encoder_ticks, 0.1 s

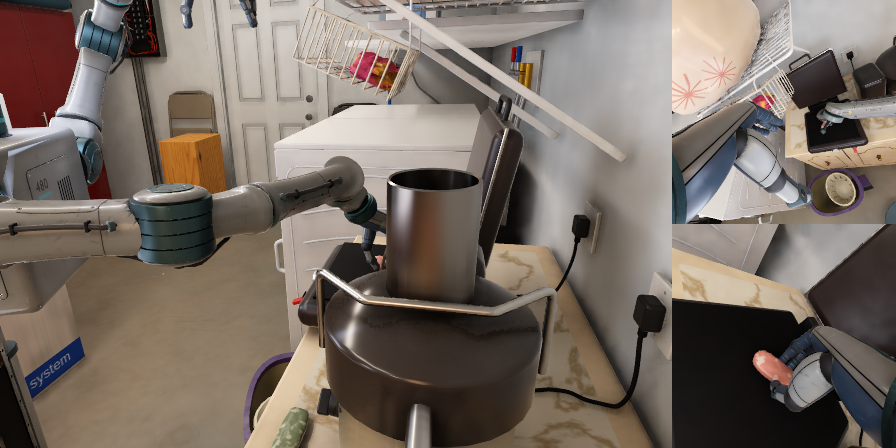R joints 88 7 86 58 49 66 -157, 692 69 86, 0 0 -100, 95 30 0, 26, tips 16 30 121, 21 71 123, 4 69 123, -13 67 120, -27 66 108. L joints 170 38 66 86 -17 -121 85, 407 146 560, 0 0 -100, -100 -3 0, 93, tips 15 10 122, 21 -103 119, 4 -105 123, -13 -106 119, -28 -102 98. Torso joints 759. Camera 490 -742 479, 12 93 -34, 99 -14 -3
3053,2133,3031,2707,2607,2794,266,26,16,30,121,21,71,123,4,69,123,-13,67,120,-27,66,108,3979,2479,2796,3023,1849,676,3017,93,15,10,122,21,-103,119,4,-105,123,-13,-106,119,-28,-102,98,759

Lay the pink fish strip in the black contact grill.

3052,2133,3031,2708,2607,2794,266,30,16,27,121,21,74,123,4,73,123,-13,71,120,-27,70,108,3979,2479,2796,3023,1849,676,3017,93,15,10,122,21,-103,119,4,-105,123,-13,-106,119,-28,-102,98,759
